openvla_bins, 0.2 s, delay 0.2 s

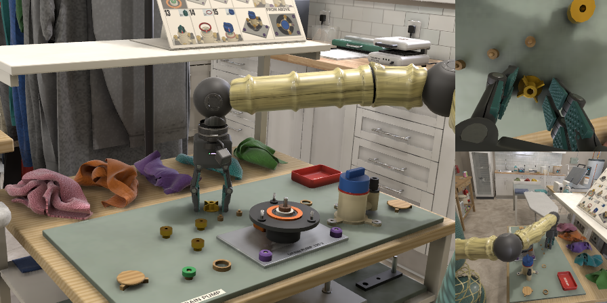R -37 108 1334, -3 95 30, -100 -2 -5, 49. Camera 533, 3 -95 -30

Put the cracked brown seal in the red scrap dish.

129 124 127 128 128 128 112
